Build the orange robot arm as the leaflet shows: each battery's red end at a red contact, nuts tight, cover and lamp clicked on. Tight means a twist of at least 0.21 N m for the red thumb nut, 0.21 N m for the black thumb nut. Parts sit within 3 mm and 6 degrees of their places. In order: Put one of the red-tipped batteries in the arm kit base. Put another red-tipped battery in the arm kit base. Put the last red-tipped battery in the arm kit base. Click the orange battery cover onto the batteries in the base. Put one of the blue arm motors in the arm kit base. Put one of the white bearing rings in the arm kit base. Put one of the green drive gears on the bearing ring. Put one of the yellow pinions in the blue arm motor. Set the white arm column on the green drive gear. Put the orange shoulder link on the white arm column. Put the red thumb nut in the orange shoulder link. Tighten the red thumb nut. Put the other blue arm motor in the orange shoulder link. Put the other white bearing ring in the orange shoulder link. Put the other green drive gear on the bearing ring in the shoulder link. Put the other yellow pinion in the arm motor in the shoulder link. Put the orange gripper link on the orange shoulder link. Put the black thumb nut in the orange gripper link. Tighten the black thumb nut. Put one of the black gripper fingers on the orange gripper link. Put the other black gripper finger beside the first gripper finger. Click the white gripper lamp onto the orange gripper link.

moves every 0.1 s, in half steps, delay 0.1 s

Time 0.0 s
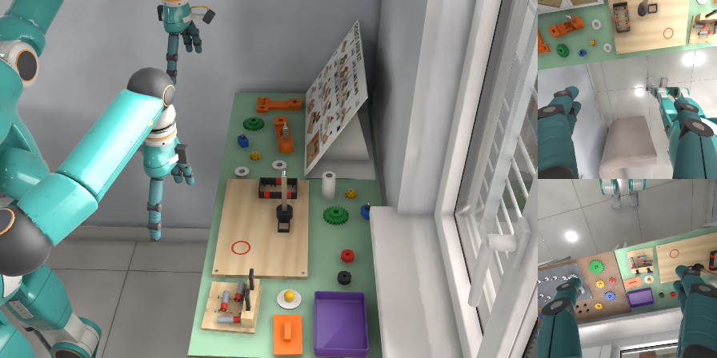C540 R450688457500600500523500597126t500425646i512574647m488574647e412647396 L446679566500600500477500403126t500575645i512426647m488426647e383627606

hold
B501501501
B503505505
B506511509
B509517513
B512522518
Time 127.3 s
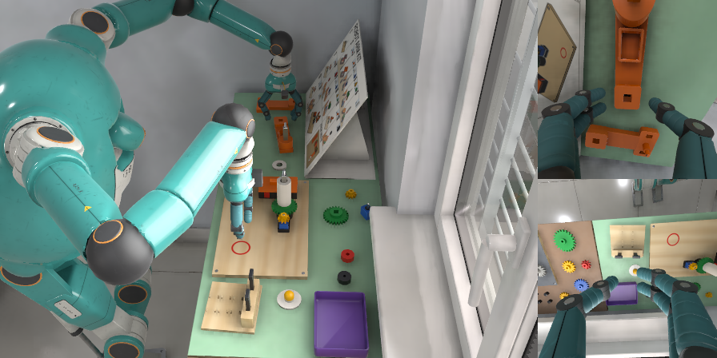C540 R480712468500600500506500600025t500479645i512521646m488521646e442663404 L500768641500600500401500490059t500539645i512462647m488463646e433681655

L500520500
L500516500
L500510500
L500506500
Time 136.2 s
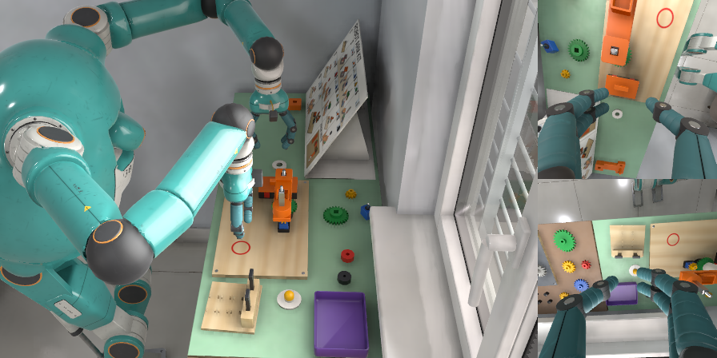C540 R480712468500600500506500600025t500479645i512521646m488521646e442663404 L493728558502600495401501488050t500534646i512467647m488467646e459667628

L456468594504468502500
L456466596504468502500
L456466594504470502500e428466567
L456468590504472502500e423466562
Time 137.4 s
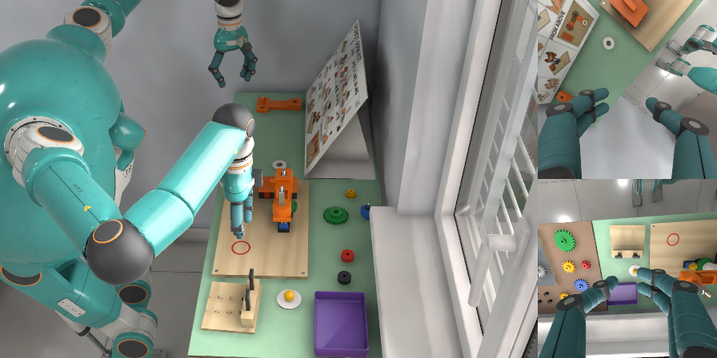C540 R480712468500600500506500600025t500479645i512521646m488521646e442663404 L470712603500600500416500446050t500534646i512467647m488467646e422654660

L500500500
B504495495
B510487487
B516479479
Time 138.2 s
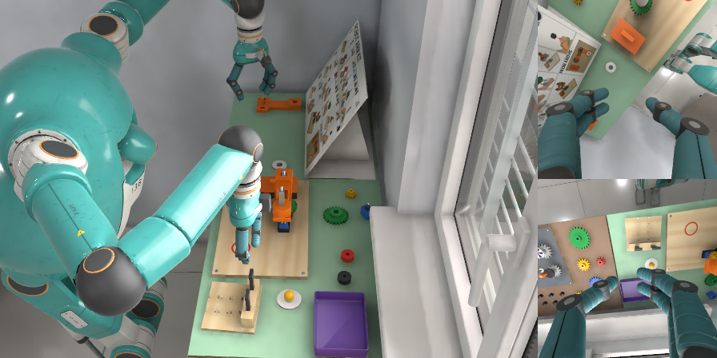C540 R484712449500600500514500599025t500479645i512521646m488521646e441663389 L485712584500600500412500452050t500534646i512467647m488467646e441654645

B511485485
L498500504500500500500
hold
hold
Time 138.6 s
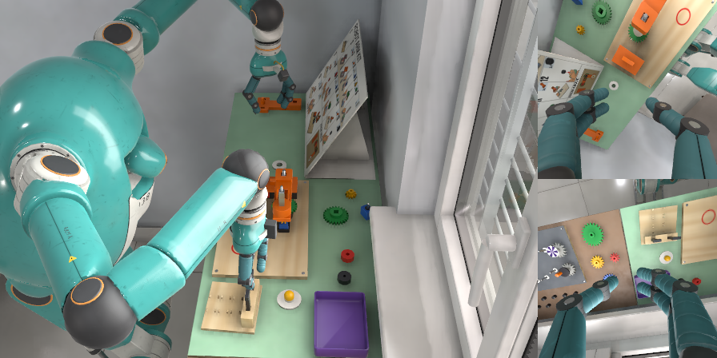C540 R486712437500600500519500598025t500479645i512521646m488521646e440663379 L494712572500600500410500456050t500534646i512467647m488467646e452654635

hold
hold
hold
hold
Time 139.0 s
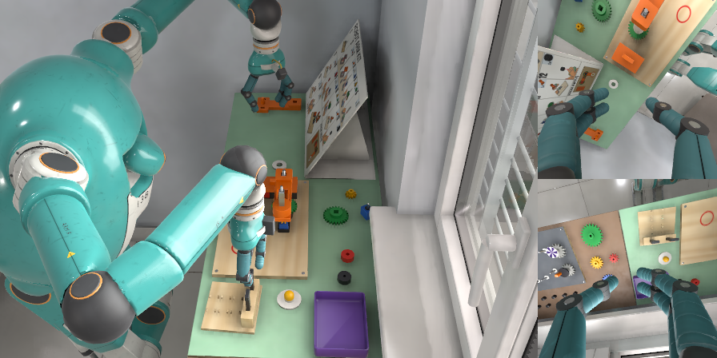C540 R486712438500600500519500598025t500479645i512521646m488521646e440663380 L493712573500600500410500456050t500534646i512467647m488467646e452654636

hold
L514516477500492500500t500497499i500502499m500501500
L531534453500482500500t500494499i500505499m500504500
L541546436500472500500t500498500i500502500m500501500
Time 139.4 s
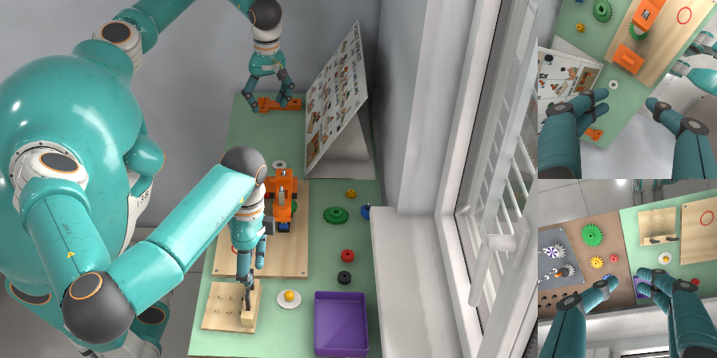C540 R485712439500600500519500598025t500479645i512521646m488521646e440663380 L494713571500600500411500454050t500534646i512467647m488467646e454655634

L546550426500462500500t500501500i500500501
L548552423500456500500
L551550421500452500500t500502500i500499500
L550550423500448498500
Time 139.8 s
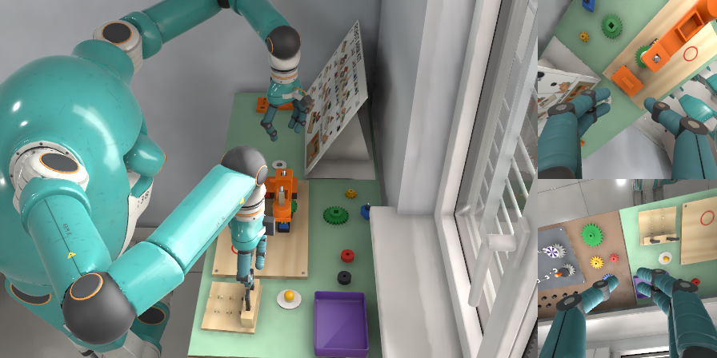C540 R486712438500600500519500598025t500479645i512521646m488521646e440663380 L504724556499600500426499433047t500532645i512468647m488468646e469662622

L548550425500446498500e550528427
L548552425500444498500e544528424
L550550425500442498500e539530422
L548550425498442498500
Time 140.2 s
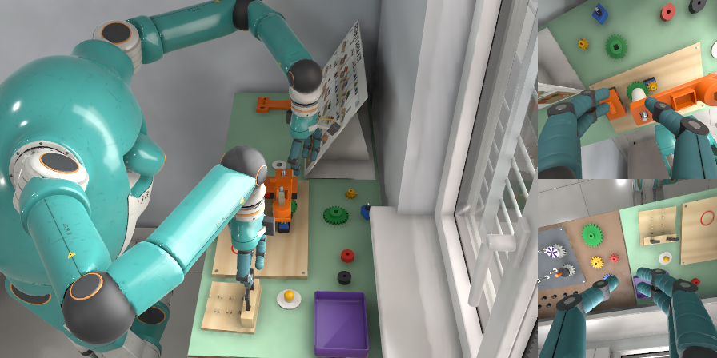C540 R486712438500600500519500598025t500479645i512521646m488521646e440663380 L515735540499600500458500409048t500533645i512468647m488468646e481669606

L546550424498444498500
L546552424500446498500
L548554427500448500500
L548554427500454500500
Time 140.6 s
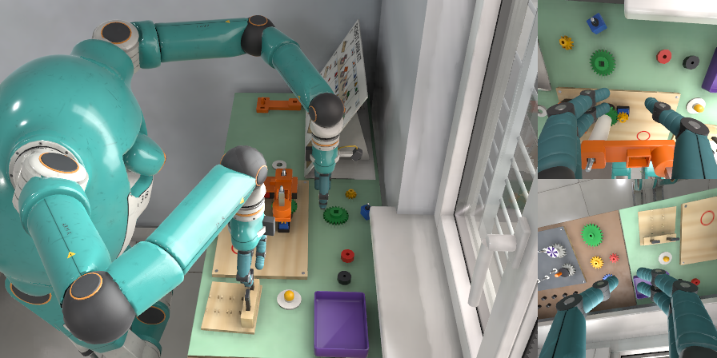C540 R486712438500600500519500598025t500479645i512521646m488521646e440663380 L525746523499600500500500400048t500533645i512468647m488468646e488677587

L546556428500460498500
L539552438498470496500
L529548453498478498500
L519542470500486498500
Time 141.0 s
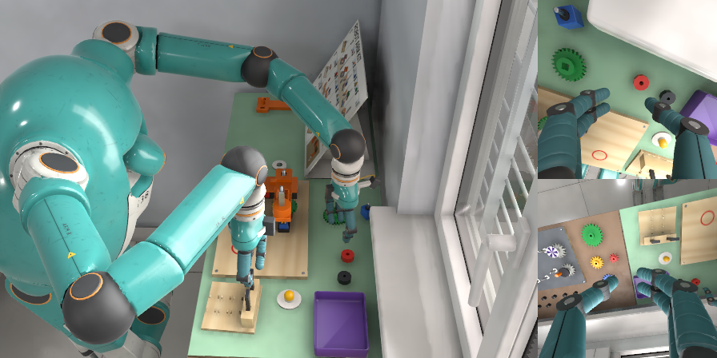C540 R486712438500600500519500598025t500479645i512521646m488521646e440663380 L535758509499600500530500404048t500533645i512468647m488468646e489685565

L512536483500492498500
L507520493
hold
hold
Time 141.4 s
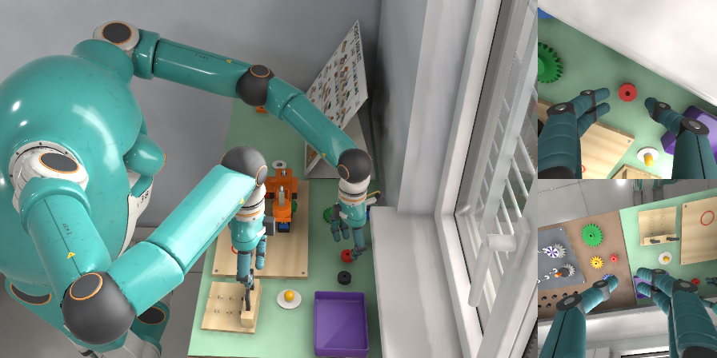C540 R486712438500600500519500598025t500479645i512521646m488521646e440663380 L538765504500600500537500407048t500533645i512468647m488468646e487689556

hold
hold
L502514500
L502526500500502500500
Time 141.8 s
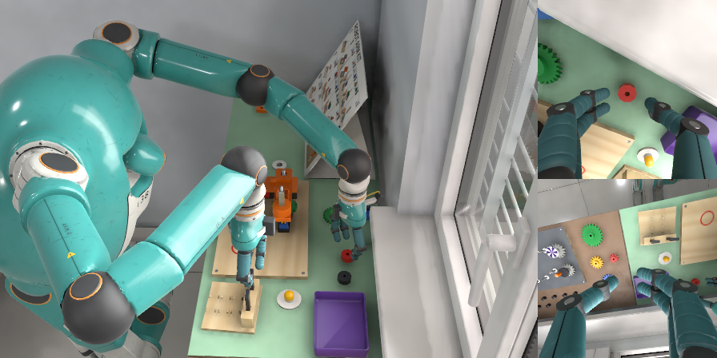C540 R486712438500600500519500598025t500479645i512521646m488521646e440663380 L538765504500600500536500407048t500533645i512468647m488468646e487689556

L500528498
L500522500
L498516500
L498512500
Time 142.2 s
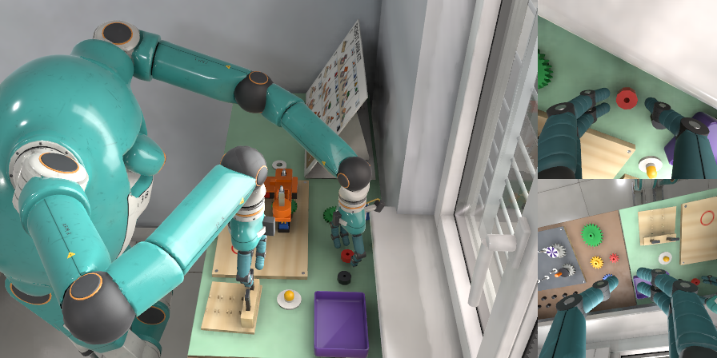C540 R486712438500600500519500598025t500479645i512521646m488521646e440663380 L538771504500600500536500407048t500533645i512468647m488468646e486692554

L500508500
L500506500
hold
L500502500
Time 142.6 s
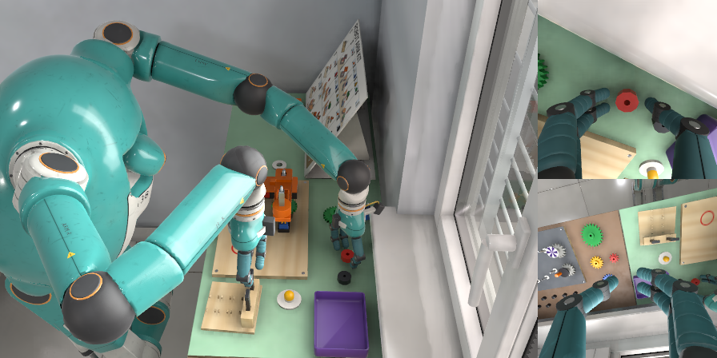C540 R486712438500600500519500598025t500479645i512521646m488521646e440663380 L538772504500600500536500407048t500533645i512468647m488468646e486693553

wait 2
L502500498t500496500i500504500m500504500
Lt500488500i500512500m500512500
Li500512500
L500500500t500489500i500512500m500512500
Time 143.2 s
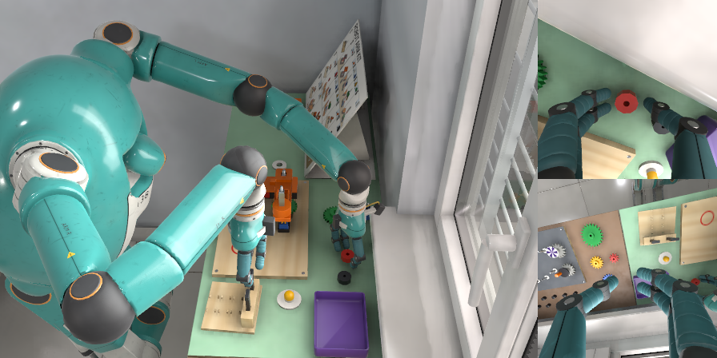C540 R486712438500600500519500598025t500479645i512521646m488521646e440663380 L538772504500600500536500407040t500529645i512472647m488472646e485693553

Lt500496499i500503499m500503499
Lt500487495i500509496m500509497
Lt500477489i500517493m500516493
Lt500473487i500521492m500521492
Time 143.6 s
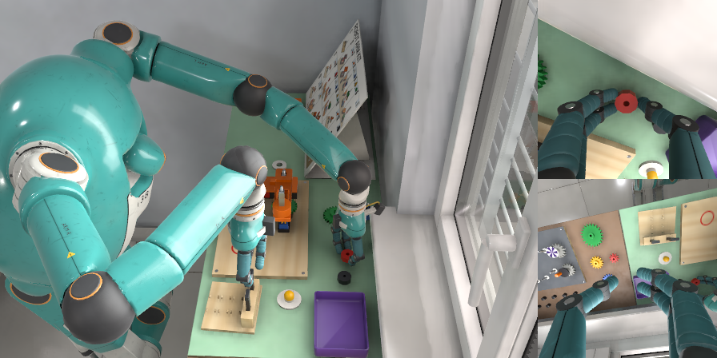C540 R486712438500600500519500598025t500479645i512521646m488521646e440663380 L538772504500600500536500407025t500521645i512479646m488479646e485693553

Lt500473486i500522491m500522491
Lt500473487i500522491
hold
Lm500523491
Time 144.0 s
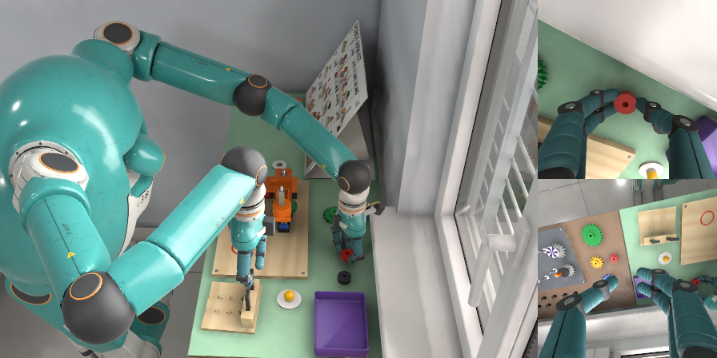C540 R486712438500600500519500598025t500479645i512521646m488521646e440663380 L538772504500600500536500407022t500519644i512480646m488480646e485693553

L500498500
L500484500
L498464500500498500500
L495438506500488500500
L488420515500474500500
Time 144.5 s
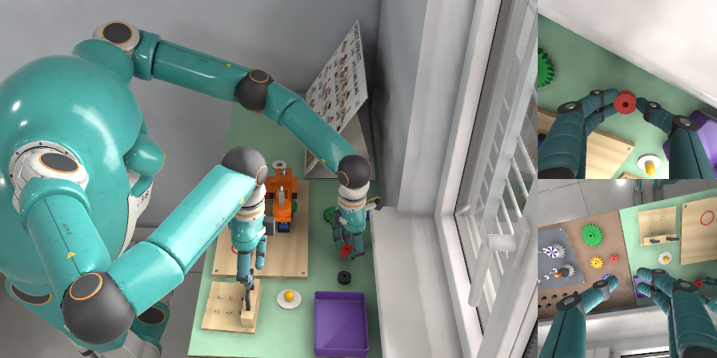C540 R486712438500600500519500598025t500479645i512521646m488521646e440663380 L538767504500600500537500407022t500519644i512480646m488480646e486691554

L475416531500450500500
L461424544500430500500
L452440549502418502500
L451452549502414502500
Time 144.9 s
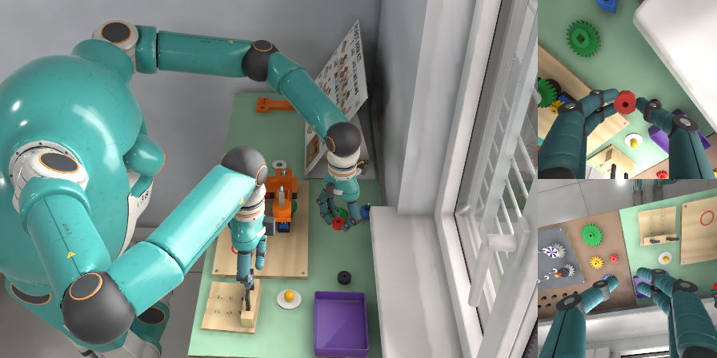C540 R486712438500600500519500598025t500479645i512521646m488521646e440663380 L532750511501600500571499430022t500519644i512480646m488480646e489681570

L451460547502414502500
L451462549502414502500
L451462549502414502500
L451462549502414502500
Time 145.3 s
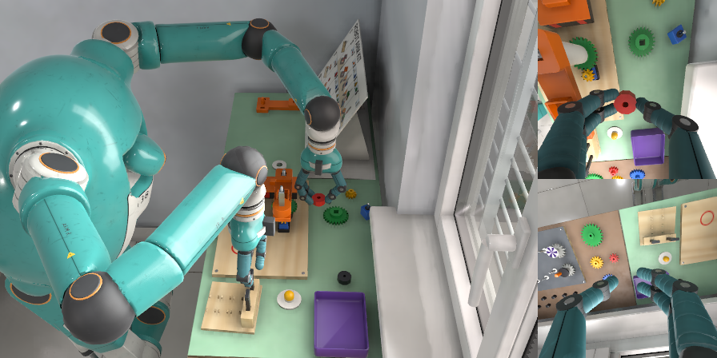C540 R486712438500600500519500598025t500479645i512521646m488521646e440663380 L521741521500600501599500486021t500519644i512480646m488480646e488676586

L448462551502414502500
L448460553502416502500
L448460553500428502500
L453468547500444502500e474472558
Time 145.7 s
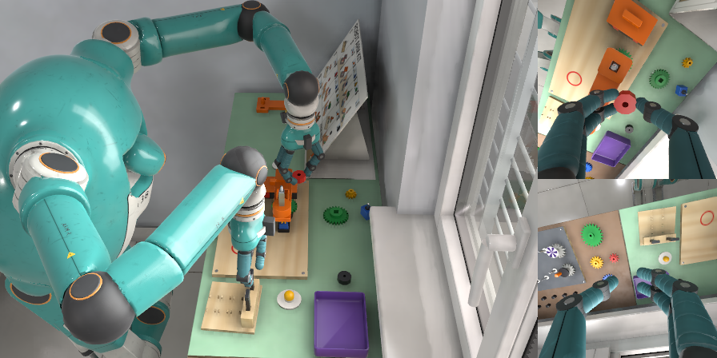C540 R486712438500600500519500598025t500479645i512521646m488521646e440663380 L509732532499600502589500546021t500519644i512480646m488480646e484671600

L464486538502462502500
L475502526502478502500
L487506513
L498502504500498502500
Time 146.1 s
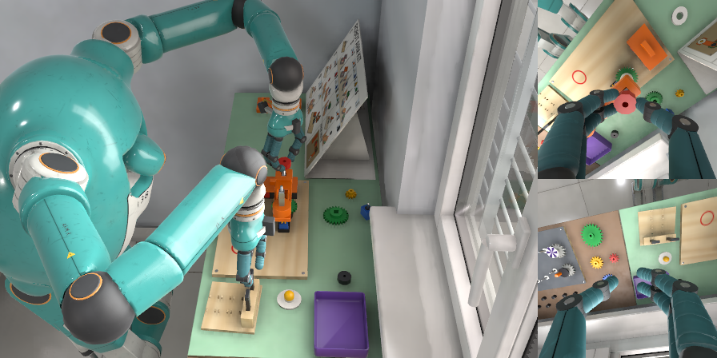C540 R486712438500600500519500598025t500479645i512521646m488521646e440663380 L502730540498600502575500567021t500519644i512480646m488480646e479667609

hold
L500500500
hold
hold
hold
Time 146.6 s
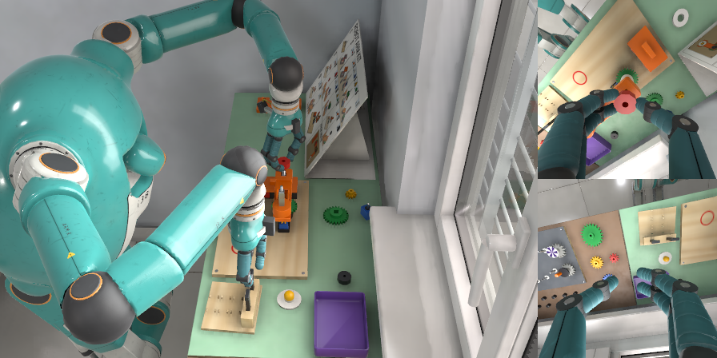C540 R486712438500600500519500598025t500479645i512521646m488521646e440663380 L502730540497600501574501567021t500519644i512480646m488480646e479667610

L500508500496500500500
L502516500494500499500
L500518500t500475488
L500514500
L498512500
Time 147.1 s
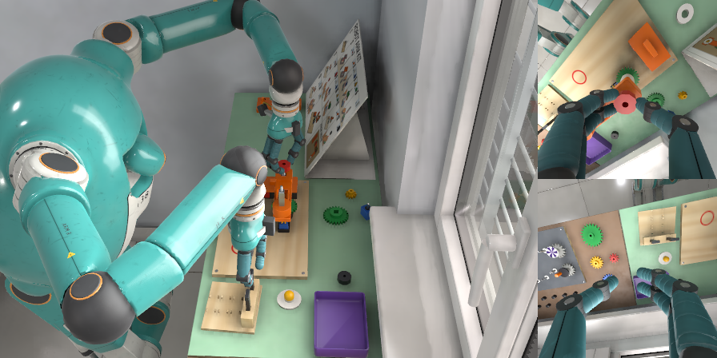C540 R486712438500600500519500598025t500479645i512521646m488521646e440663380 L502733540498600499574503567021t500519644i512480646m488480646e478669611

L500510500
hold
hold
L500502500500518500500
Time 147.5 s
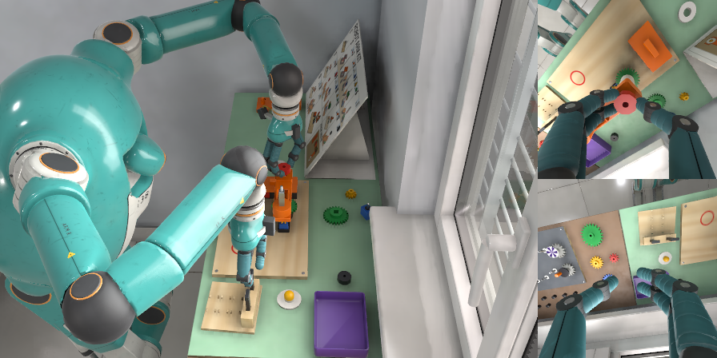C540 R486712438500600500519500598025t500479645i512521646m488521646e440663380 L502735540498600499574503567021t500519644i512481646m488480646e478670611

L500502500500540500500
L500502498500572500500
L500502496500596500500
L500502496500608500500
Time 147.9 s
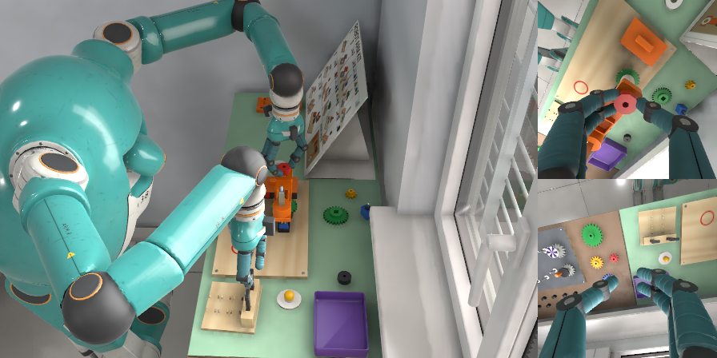C540 R486712438500600500519500598025t500479645i512521646m488521646e440663380 L502735540497600499591503542021t500519644i512481646m488480646e479670610

L500502496500610500500e505496492
L500504496500610500500
L498504498500610500500
L498502498500610500500
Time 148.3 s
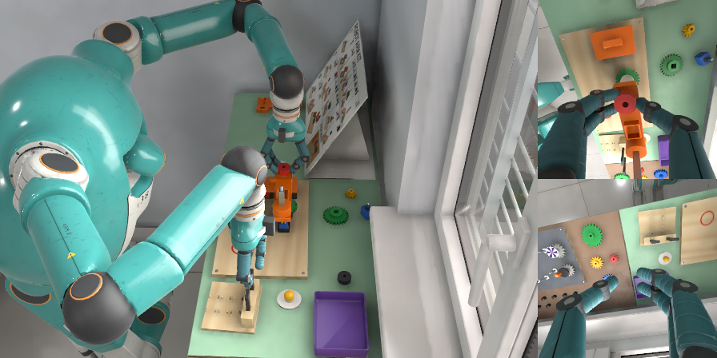C540 R486712438500600500519500598025t500479645i512521646m488521646e440663380 L502735539497600501593503464021t500519644i512481646m488480646e480670609

L498502498500610500500
L496502498500612500500
L496502498500612498500e500494500
L496502500500610500500
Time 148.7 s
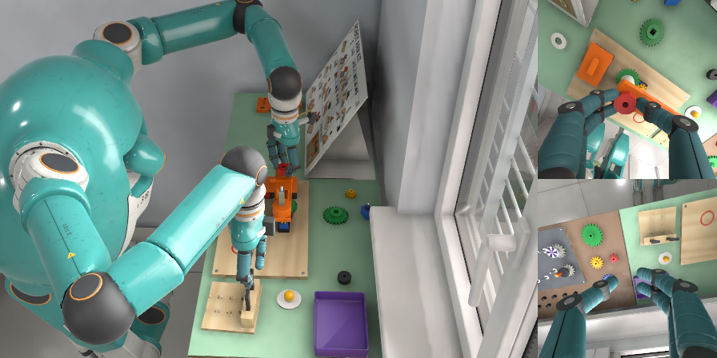C540 R486712438500600500519500598025t500479645i512521646m488521646e440663380 L502735539499600503536503407021t500519644i512481646m488480646e480671608

L496502500500610500500
L496502502498610500500
L496502502498608500500
L496504502500610500500e498496504
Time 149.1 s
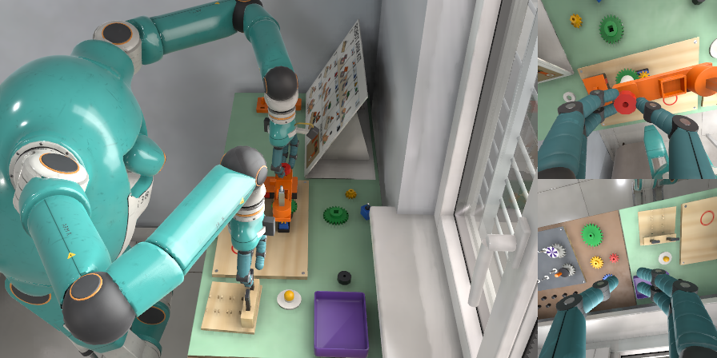C540 R486712438500600500519500598025t500479645i512521646m488521646e440663380 L502735539502600502457502410021t500519644i512481646m488480646e479670609

L498502502500612500500
L498502504500610500500
L498502504500608500500
L500502504500610500500
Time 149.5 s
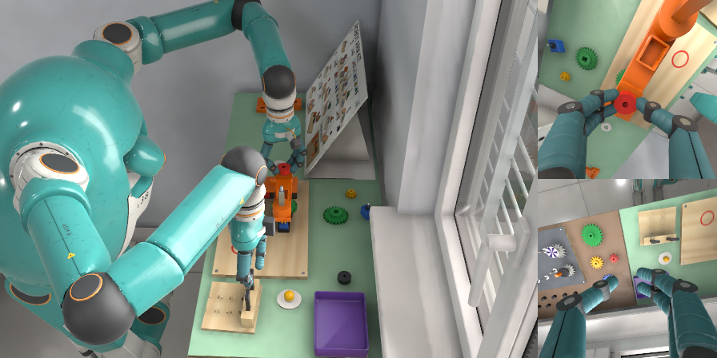C540 R486712438500600500519500598025t500479645i512521646m488521646e440663380 L501735539503600500405503470021t500519644i512481646m488480646e479670611

L500502504500612500500e495496506
L500504502500610500500
L502504502500606500500
L502504502500590500500
